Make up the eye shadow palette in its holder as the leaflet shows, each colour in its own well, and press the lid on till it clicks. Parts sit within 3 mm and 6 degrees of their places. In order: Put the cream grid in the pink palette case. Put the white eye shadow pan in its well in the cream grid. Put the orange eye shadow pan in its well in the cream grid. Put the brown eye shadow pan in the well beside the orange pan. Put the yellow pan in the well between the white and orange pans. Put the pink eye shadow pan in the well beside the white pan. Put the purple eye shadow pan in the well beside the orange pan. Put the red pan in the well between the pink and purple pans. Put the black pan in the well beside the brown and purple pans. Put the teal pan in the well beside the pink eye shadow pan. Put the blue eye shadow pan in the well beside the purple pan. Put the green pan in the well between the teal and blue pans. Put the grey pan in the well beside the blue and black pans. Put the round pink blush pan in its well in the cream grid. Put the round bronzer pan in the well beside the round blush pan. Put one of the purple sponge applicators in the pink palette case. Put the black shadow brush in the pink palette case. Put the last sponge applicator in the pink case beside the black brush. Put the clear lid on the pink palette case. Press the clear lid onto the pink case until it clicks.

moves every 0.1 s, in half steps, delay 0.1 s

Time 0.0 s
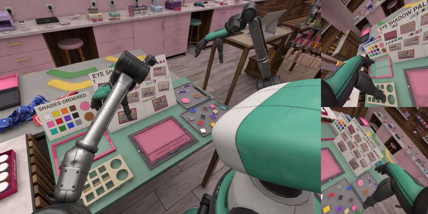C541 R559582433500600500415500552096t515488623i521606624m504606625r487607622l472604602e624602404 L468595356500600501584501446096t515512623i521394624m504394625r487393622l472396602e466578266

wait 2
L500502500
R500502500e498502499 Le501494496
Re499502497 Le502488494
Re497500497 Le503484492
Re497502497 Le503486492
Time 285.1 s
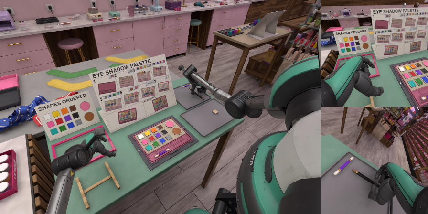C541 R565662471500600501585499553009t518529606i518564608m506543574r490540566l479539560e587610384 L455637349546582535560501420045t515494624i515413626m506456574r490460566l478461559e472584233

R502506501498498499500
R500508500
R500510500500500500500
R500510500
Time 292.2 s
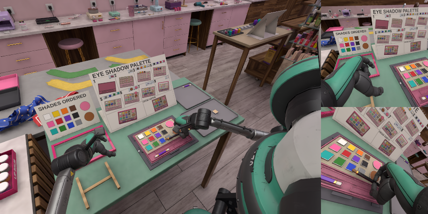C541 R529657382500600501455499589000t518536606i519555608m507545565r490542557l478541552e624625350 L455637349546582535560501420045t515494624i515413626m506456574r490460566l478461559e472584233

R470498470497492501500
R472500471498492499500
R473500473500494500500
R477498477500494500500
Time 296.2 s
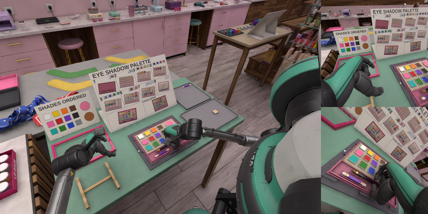C541 R518661371500600500446500584005t517532606i518561608m507544570r490542561l478540555e616628349 L455637349546582535560501420045t515494624i515413626m506456574r490460566l478461559e472584233

Rm500500502r500500502
Rm500500502r500500502l500500502
Rr500500502
Rm500500502r500500502
Rl501499501
Rr500499501
R500496500
R500490500r500499501l500499501
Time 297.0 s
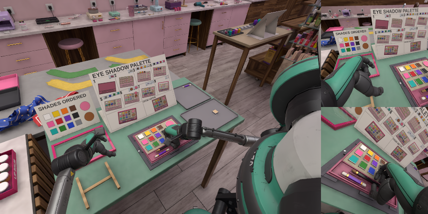C541 R518661371500600500446500584005t517533606i518561608m507544574r490541565l478540559e616628349 L455637349546582535560501420045t515494624i515413626m506456574r490460566l478461559e472584233

R501482503
R505478508
R510478519l501500500
R519486535
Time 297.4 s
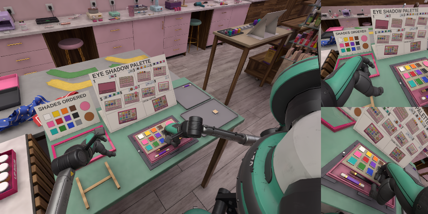C541 R519658372500600500446500584005t517533606i518561608m507544574r490540566l478539560e616628350 L455637349546582535560501420045t515494624i515413626m506456574r490460566l478461559e472584233

R529494549
R537496562
R541496574
R544496584502502501500
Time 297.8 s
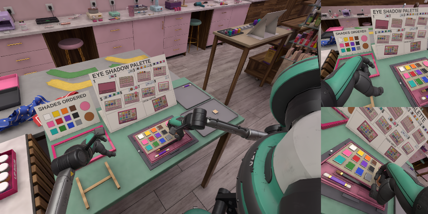C541 R524656381500600500446500584005t517533606i518561608m507544574r490540566l479539560e621626353 L455637349546582535560501420045t515494624i515413626m506456574r490460566l478461559e472584233

R549496588
R551494589
R552494587e539468529
R552496587
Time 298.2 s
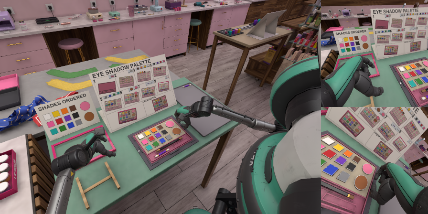C541 R534655399500600500447499585005t517533606i518561608m507544574r490540566l479539560e629621358 L455637349546582535560501420045t515494624i515413626m506456574r490460566l478461559e472584233

R552496587501502498500
R554496587
R553496589
R553498589
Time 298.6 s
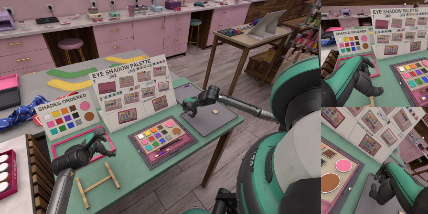C541 R544655417500600500448500585005t517533606i518561608m507544574r490540566l479539560e635615363 L455637349546582535560501420045t515494624i515413626m506456574r490460566l478461559e472584233

R546498591
R529496596502502501500
R512496602503502503500
R504500606505500504500e474482548
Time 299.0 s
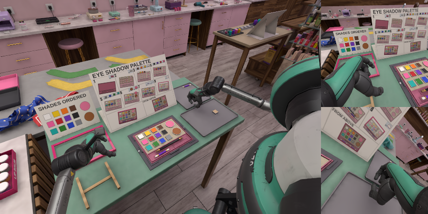C541 R553654436500600500448500585005t517533606i518561608m507544574r490540566l479539560e637610369 L455637349546582535560501420045t515494624i515413626m506456574r490460566l478461559e472584233

R501504604506500502500
R499504604508500503500
R498502601
R500502594506502502500
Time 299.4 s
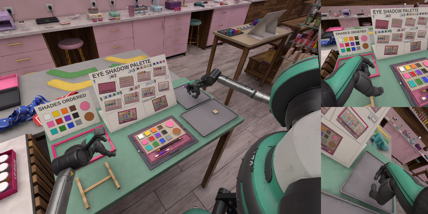C541 R554655458498600503448496585005t517533606i518561608m507544574r490540566l479539560e630607379 L455637349546582535560501420045t515494624i515413626m506456574r490460566l478461559e472584233

R500500587506502502500
R499502578506500502500
R499502574506500502500
R499508568
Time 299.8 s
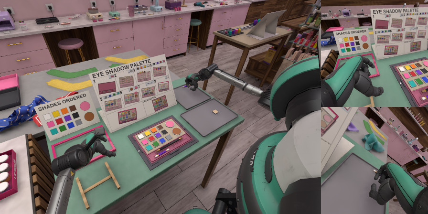C541 R554655477497600506449493586005t517533606i518561608m507544574r490540566l479539560e620604387 L455637349546582535560501420045t515494624i515413626m506456574r490460566l478461559e472584233

R498512559
R497514550502500501500
R498514540
R498518525
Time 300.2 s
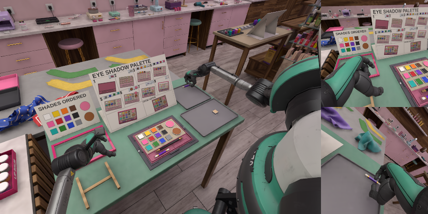C541 R554657490496600507449492586005t517533606i518561608m507544574r490540566l479539560e608600393 L455637349546582535560501420045t515494624i515413626m506456574r490460566l478461559e472584233

R498520512
R499516504
R499510502
hold
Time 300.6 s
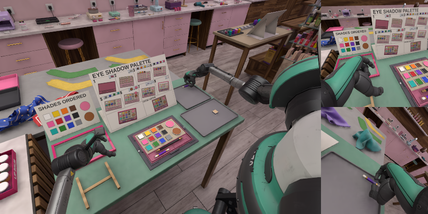C541 R553660494496600507449491585005t517533606i518561608m507544574r490540566l479539560e602599394 L455637349546582535560501420045t515494624i515413626m506456574r490460566l478461559e472584233

R498502499
R498500499
hold
hold
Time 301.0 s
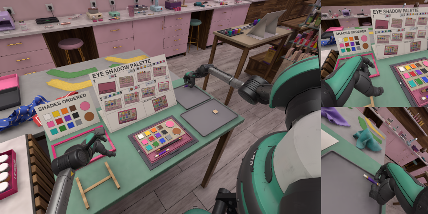C541 R553661494496600508449491585005t517533606i518561608m507544574r490540566l479539560e601599394 L455637349546582535560501420045t515494624i515413626m506456574r490460566l478461559e472584233

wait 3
R501500498
R501500496
R502500494
R502500494
R501502496
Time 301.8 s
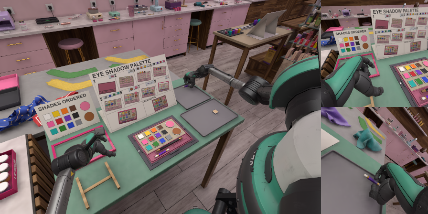C541 R553662493496600508449491585005t517533606i518561608m507544574r490540566l479539560e602599394 L455637349546582535560501420045t515494624i515413626m506456574r490460566l478461559e472584233

R501504498
R501506498
R498506499
R498504499
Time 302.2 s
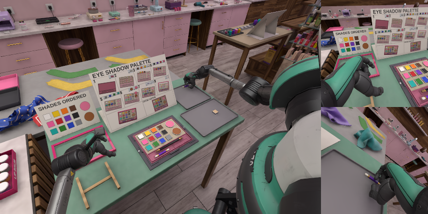C541 R554662493496600508449491585005t517533606i518561608m507544574r490540566l479539560e603600394 L455637349546582535560501420045t515494624i515413626m506456574r490460566l478461559e472584233

R500504500
R503504499
R500500500
Ri500501500
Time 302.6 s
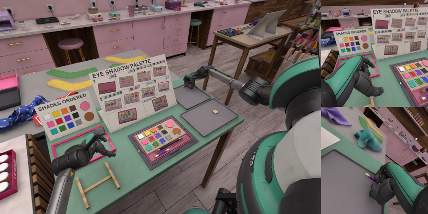C541 R553663493496600508449491585005t517533606i518561608m507544574r490540566l479539560e602600394 L455637349546582535560501420045t515494624i515413626m506456574r490460566l478461559e472584233

hold
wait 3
R501498498
R503498497
R504500495
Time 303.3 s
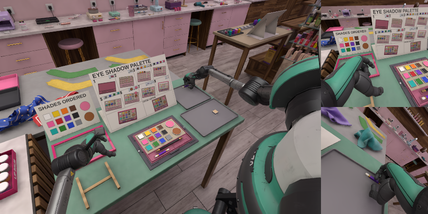C541 R553663493496600508449491585005t517533606i518562607m507544574r490540566l479539560e602600394 L455637349546582535560501420045t515494624i515413626m506456574r490460566l478461559e472584233

R505500491
R507500488
R507498488
R509500488
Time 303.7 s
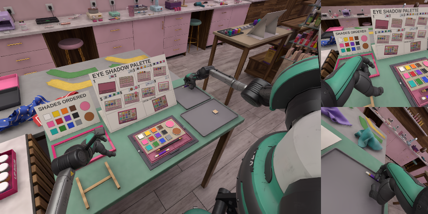C541 R554663491496600508449491586005t517533606i518562608m507544574r490540566l479539560e605601392 L455637349546582535560501420045t515494624i515413626m506456574r490460566l478461559e472584233

R509500488
R509498488
R507498488
R507500488
